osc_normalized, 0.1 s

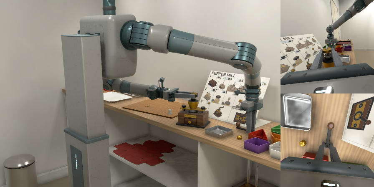R 611 -440 17, 0 0 -100, 100 -2 0, 21. L 516 -128 171, 41 -91 0, -91 -41 0, 35. Base. Camera -842 -1400 607, 59 78 -22, 79 -61 -3

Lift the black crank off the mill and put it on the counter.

[0.000, 0.000, 0.000, 0.000, 0.000, 0.000, 0.41, 0.000, 0.000, 0.000, 0.000, 0.000, 0.000, 0.69, 0.000, 0.000, 0.000]
